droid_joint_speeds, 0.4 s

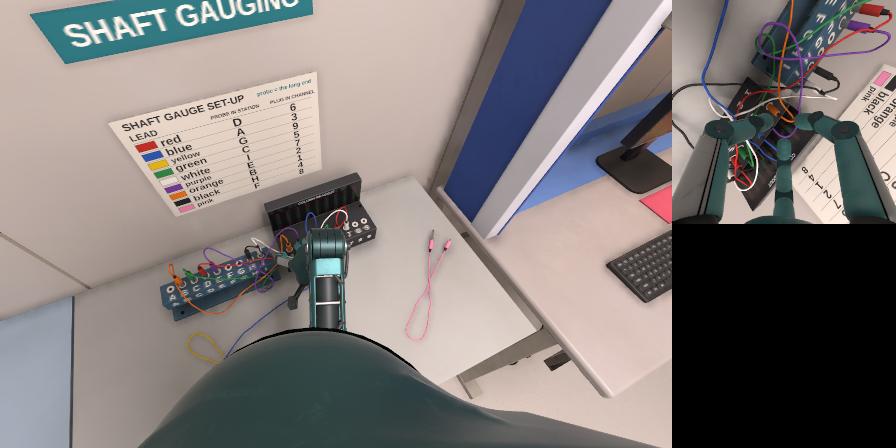R joints 10 4 115 9 -114 -32, 490 16 1012, 65 37 -66, 61 26 75, 30, tips 0 -24 152, 20 12 152, -20 12 153. Torso joints 823. Base. Camera 100 -14 1706, 55 -11 -83, -20 -98 0

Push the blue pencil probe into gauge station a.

[-0.19, -0.34, 0.18, 0.42, 0.01, 1.01, 0.80, 0.000, 0.000, 0.000, 0.000, 0.000, 0.000, 0.000, 0.000, 0.000, 0.000, 0.000, 0.000, 0.000]
